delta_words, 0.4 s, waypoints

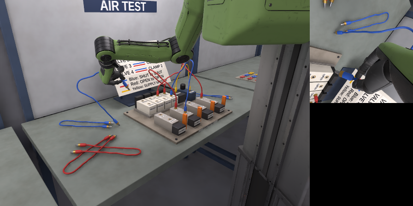R -152 268 900, 46 38 80, -74 67 11, 0, tips 20 38 125, 21 57 126, 6 33 91, -10 43 112. Base. Camera 1361, 0 39 92, 100 0 0

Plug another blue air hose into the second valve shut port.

R left 1 up 20 away 3 tipaway 2 cw 7 tipleft 11t500503499i500497499m500500500r500499499 B500500500
